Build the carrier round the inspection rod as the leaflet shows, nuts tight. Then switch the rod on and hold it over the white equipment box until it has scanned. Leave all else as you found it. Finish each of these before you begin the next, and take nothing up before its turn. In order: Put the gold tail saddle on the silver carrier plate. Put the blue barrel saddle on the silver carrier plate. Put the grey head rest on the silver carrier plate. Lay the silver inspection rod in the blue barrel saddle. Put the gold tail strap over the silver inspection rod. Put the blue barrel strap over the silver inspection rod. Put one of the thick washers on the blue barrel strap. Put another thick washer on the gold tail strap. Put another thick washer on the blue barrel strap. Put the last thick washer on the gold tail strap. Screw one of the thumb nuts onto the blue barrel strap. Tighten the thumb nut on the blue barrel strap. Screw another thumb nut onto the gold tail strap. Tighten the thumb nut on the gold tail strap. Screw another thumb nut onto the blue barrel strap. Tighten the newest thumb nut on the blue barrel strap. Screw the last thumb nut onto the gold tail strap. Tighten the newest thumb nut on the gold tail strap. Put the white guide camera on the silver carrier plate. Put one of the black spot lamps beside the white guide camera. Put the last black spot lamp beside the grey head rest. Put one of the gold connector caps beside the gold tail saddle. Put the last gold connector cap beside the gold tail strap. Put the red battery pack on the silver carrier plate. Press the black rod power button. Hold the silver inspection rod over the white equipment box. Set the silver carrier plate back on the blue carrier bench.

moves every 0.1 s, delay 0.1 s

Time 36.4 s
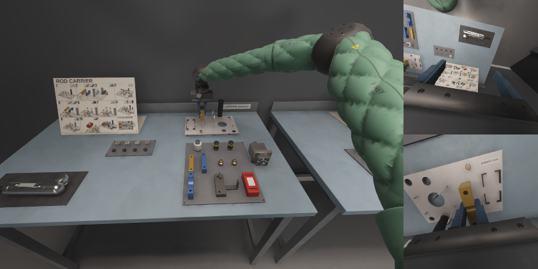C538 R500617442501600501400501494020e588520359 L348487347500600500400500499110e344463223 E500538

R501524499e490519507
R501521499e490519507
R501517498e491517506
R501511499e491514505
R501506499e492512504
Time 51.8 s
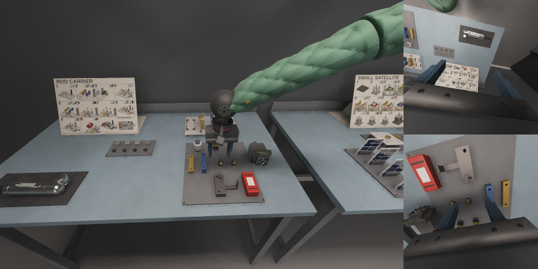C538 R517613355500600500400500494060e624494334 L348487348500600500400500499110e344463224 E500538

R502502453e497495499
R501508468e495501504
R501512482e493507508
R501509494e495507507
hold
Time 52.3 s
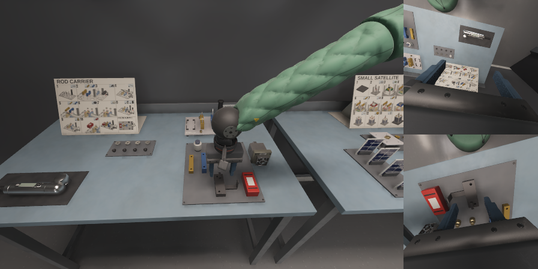C538 R517617338500600500400500494060e623492333 L348488348500600500400500499110e344463225 E500538

hold
hold
hold
R500500499500501500500
R500509499500502500500e502519511
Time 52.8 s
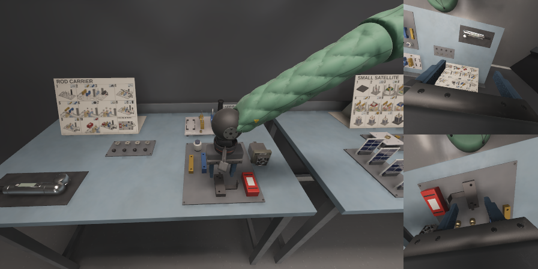C538 R517617338500600500400500494060e623492334 L348487348500600500400500499110e344463224 E500538

R500519499500502500500e506533517
R501526499
R501528499
R501525499
R501520498e500525512
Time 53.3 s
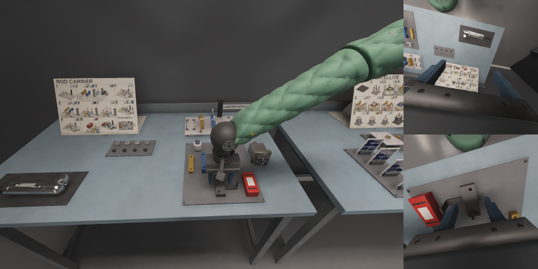C538 R517629338500600500400500496060e623504340 L348488348500600500400500499110e343463224 E500538

R500511498e503520508
hold
hold
R501499499500500500460
R501499499500500500460
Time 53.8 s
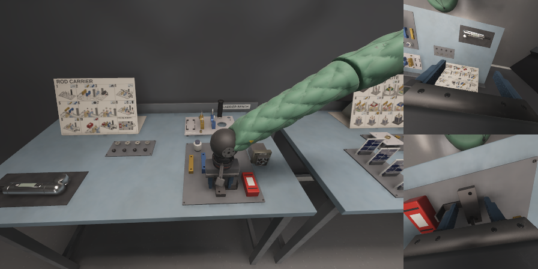C538 R517634337500600500400500496060e623511343 L348488348500600500400500499110e344463224 E500538

R501499499500500501460
R501499499500500501460
R501499499500500500464
hold
hold
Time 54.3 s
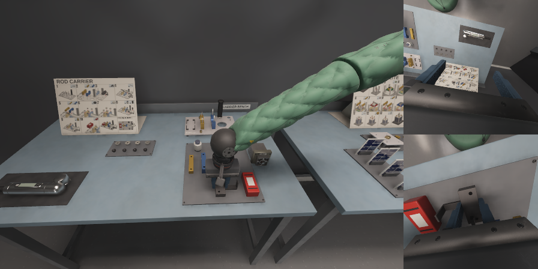C538 R517634337500600500400500496036e623511343 L348488348500600500400500499110e344463224 E500538

hold
R501489499
R501477500
R502463502e508480486
R503454506e511477482
R507460521e514485484
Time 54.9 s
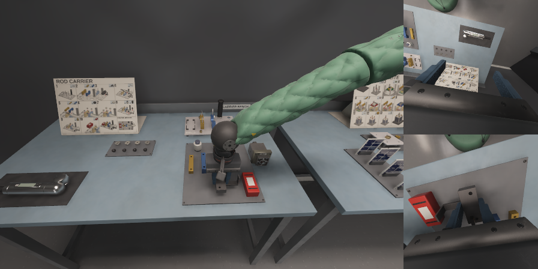C538 R517625338500600500400500496035e626505338 L348488348500600500400500499110e344463224 E500538

R511471537e514495488
R514485547e512505494
R515493551e507509499
R515496552e504510503
R514496551e501510505
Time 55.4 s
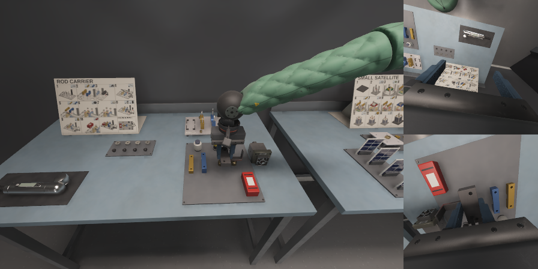C538 R523612358500600499400500496035e634503332 L348487348500600500400500499110e344463225 E500538

R515496550e499511506
R515496549e497511507
R515496551501499500500e495511509
R515497550e492511511
R515497551e491512512
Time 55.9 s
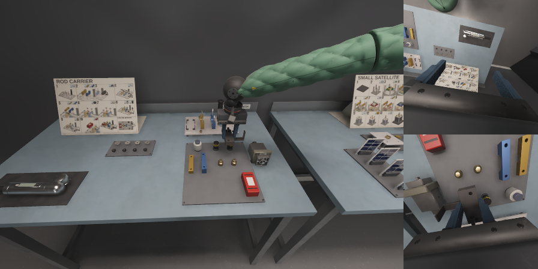C538 R530611386500600499400500496035e635507334 L348487348500600500400500499110e343463224 E500538

R515496552e489512513
R514496550e487512514
R514496549e485513515
R514496549e483513516
R515496551e481515518
